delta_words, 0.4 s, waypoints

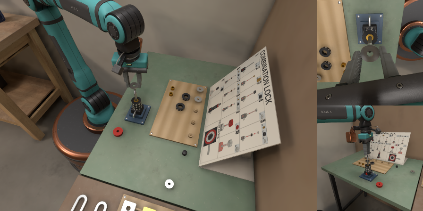R -92 469 486, 0 100 0, -100 0 7, 32. Camera 655, 0 78 63, 100 0 0

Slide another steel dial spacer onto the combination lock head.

R down 24 away 1 close 7
